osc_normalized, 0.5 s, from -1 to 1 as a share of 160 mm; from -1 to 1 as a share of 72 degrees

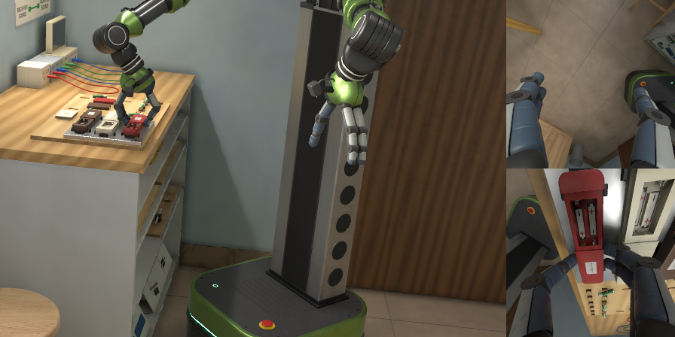R 472 -126 843, -10 -14 -98, 77 -64 1, 34, tips 0 -26 145, 12 25 146, -12 25 146. L 439 592 986, 10 7 -99, -16 -98 -9, 126, tips 0 75 145, 12 -74 147, -12 -74 147. Base. Camera 1445 1580 1413, -60 -73 -33, -79 60 10

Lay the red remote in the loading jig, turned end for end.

[0.001, -0.003, 0.061, 0.004, -0.005, 0.007, 0.38, 0.000, -0.026, 0.004, 0.000, 0.037, 0.007, 0.000, 0.022, 0.003, 0.000, 0.000, 0.000, 0.000, 0.000, 0.000, -1.00, 0.000, 0.000, 0.000, 0.000, 0.000, 0.000, 0.000, 0.000, 0.000, 0.000, 0.000, 0.000]
